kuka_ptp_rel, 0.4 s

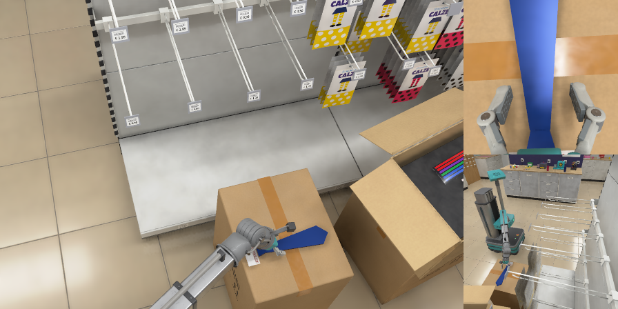R joints 60 146 139 -20 -60 -145, 426 -780 534, 0 -58 -81, -100 1 0, 57. Torso joints 192. Camera -122 -340 2102, 49 -21 -84, -29 -95 7

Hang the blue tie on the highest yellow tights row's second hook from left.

PTP_REL {A1 1.07, A2 16.0, A3 16.1, A4 3.05, A5 -2.36, A6 -2.71}
SET_torso({t1 -1.3})
